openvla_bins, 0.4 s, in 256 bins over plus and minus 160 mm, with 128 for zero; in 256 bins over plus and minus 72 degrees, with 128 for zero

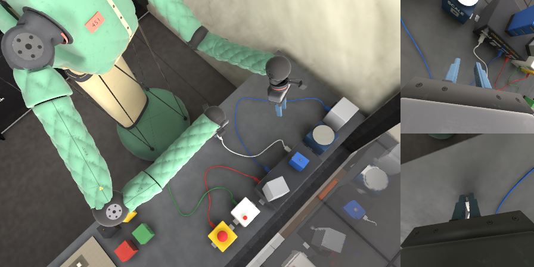R 74 0 1372, 9 31 95, 75 -65 14, 10. L 329 -97 1224, 25 65 72, -51 72 -48, 34. Base. Camera 1336, -9 -31 -95

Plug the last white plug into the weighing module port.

150 114 91 128 134 160 0 117 93 129 115 119 118 78 128 128 128
